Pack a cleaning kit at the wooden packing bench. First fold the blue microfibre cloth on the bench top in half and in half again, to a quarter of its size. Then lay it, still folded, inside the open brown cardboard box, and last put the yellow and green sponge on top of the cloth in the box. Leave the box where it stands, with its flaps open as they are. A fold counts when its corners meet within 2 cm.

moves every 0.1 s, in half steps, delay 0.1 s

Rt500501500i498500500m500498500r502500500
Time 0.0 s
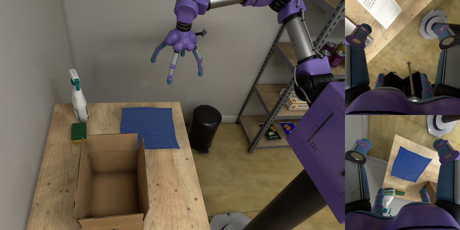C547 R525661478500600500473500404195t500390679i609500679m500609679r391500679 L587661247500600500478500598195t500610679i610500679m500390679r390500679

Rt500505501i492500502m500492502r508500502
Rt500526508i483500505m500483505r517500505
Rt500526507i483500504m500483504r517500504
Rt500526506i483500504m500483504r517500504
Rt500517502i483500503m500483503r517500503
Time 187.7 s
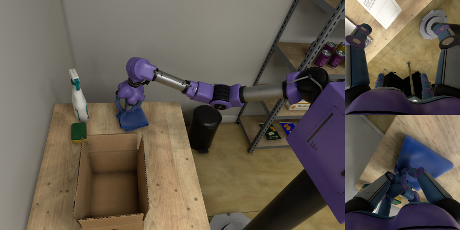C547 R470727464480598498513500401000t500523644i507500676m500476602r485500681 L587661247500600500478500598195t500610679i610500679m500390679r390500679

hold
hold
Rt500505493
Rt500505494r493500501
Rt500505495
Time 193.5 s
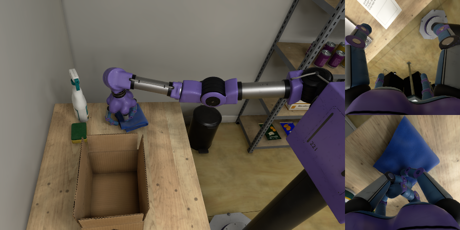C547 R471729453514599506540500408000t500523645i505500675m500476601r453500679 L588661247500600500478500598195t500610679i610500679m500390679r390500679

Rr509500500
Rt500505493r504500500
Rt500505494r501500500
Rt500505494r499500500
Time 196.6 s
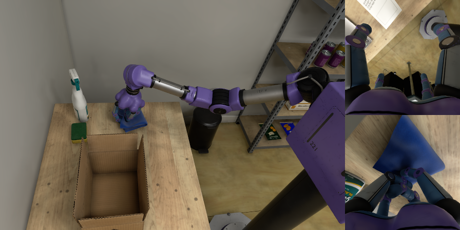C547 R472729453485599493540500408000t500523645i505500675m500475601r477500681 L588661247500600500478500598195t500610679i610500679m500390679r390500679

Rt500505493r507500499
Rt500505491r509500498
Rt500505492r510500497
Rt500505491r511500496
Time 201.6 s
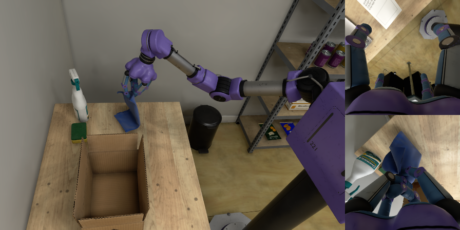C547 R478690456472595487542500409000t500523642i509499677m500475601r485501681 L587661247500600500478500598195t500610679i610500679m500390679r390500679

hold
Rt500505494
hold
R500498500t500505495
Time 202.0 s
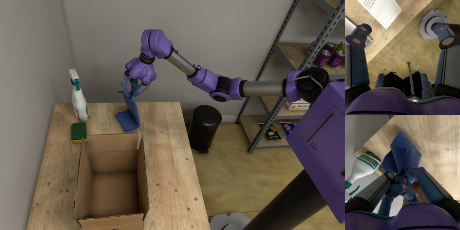C547 R478690456472595487542500409000t500523643i509499677m500475601r485501681 L587661247500600500478500598195t500610679i610500679m500390679r390500679

R493480496499498501500
R483458491499496501500t500505491
R481446488498496504500t500505491
R481448488498498504500
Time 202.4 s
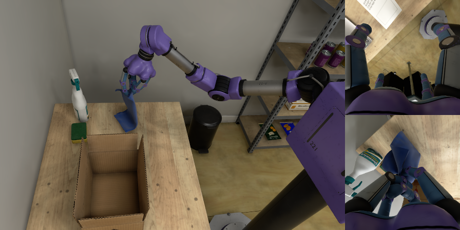C547 R475682455471595486543500410000t500523642i509499677m500476601r485500681 L587661247500600500478500598195t500610679i610500679m500390679r390500679

R481454488t500505493
R481460488
R489474491t500505494
Rt500505494
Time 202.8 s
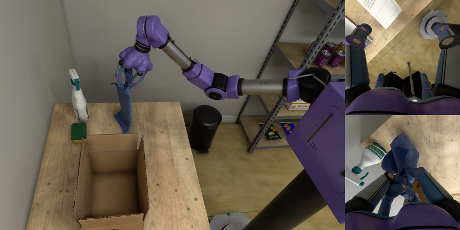C547 R472674452470594485544500410000t500523643i509499677m500475600r485500681 L587661247500600500478500598195t500610679i610500679m500390679r390500679

Rt500505495
hold
Rt500505491
Rt500505491
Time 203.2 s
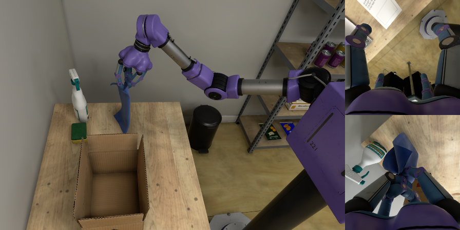C547 R472674452470594485544500410000t500523643i509499677m500476601r485500681 L588661247500600500478500598195t500610679i610500679m500390679r390500679

hold
hold
hold
Rt500505494
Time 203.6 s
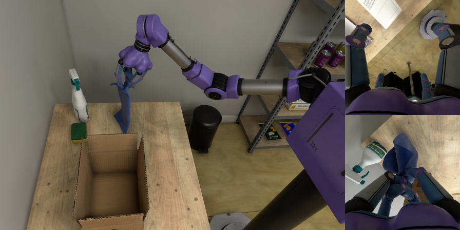C547 R472674452470594485544500410000t500523642i509499677m500475601r485500681 L587661247500600500478500598195t500610679i610500679m500390679r390500679

Rt500505494
Rt500505495
hold
Rt500505491
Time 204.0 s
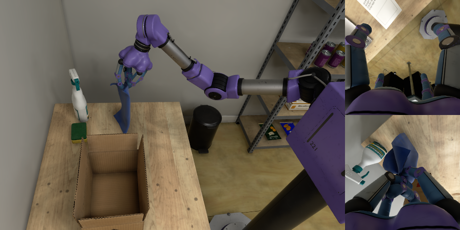C547 R472674452470594485544500410000t500523644i509499677m500476601r485500681 L587661247500600500478500598195t500610679i610500679m500390679r390500679

Rt500505491
hold
Rt500505493
hold
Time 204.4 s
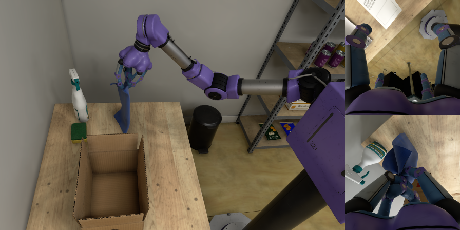C547 R472674452470594485544500410000t500523642i509499677m500475601r485500681 L587661247500600500478500598195t500610679i610500679m500390679r390500679

R499494499499500501500t500505494
R496478498498500504500t500505494
R493466498498500504500t500505495
R496462498498500504500
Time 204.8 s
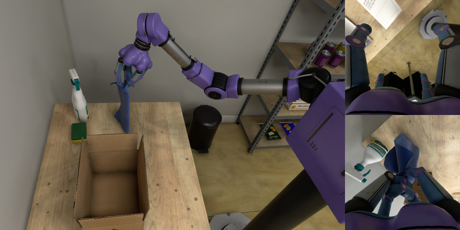C547 R471670452468593484544500410000t500523643i509499677m500476601r485500681 L588661247500600500478500598195t500610679i610500679m500390679r390500679

R499468499t500505491
R501482501t500505491
R500494500499500501500
R500500500t500505493
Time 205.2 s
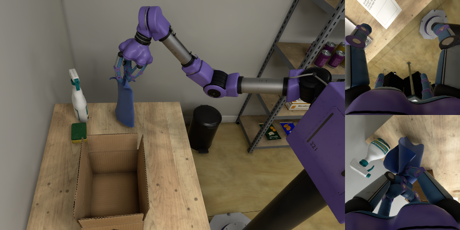C547 R471666452466593484544500410000t500523642i509499677m500475601r485500681 L587661247500600500478500598195t500610679i610500679m500390679r390500679

hold
Rt500505494
Rt500505494
Rt500505495
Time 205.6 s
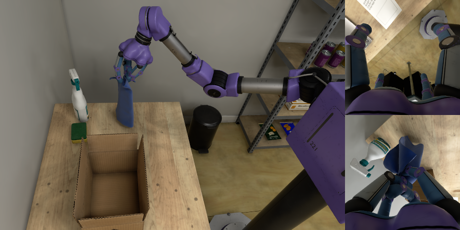C547 R471666452466593483544500410000t500523643i509499677m500475601r485500681 L587661247500600500478500598195t500610679i610500679m500390679r390500679

hold
Rt500505491
Rt500505491
Rt500505491
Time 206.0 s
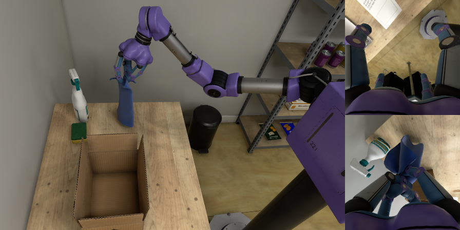C547 R471666452466593483544500410000t500523642i509499677m500476601r485500681 L587661247500600500478500598195t500610679i610500679m500390679r390500679

hold
Rt500505493
Rt500505494
Rt500505495
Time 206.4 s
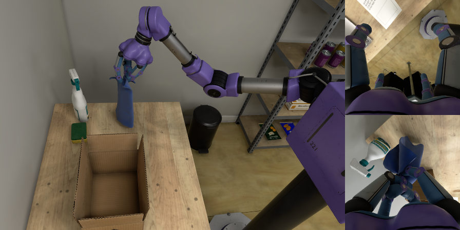C547 R471666452466593483544500410000t500523643i509499677m500475600r485500681 L587661247500600500478500598195t500610679i610500679m500390679r390500679

Rt500505495
hold
Rt500505491
Rt500505491
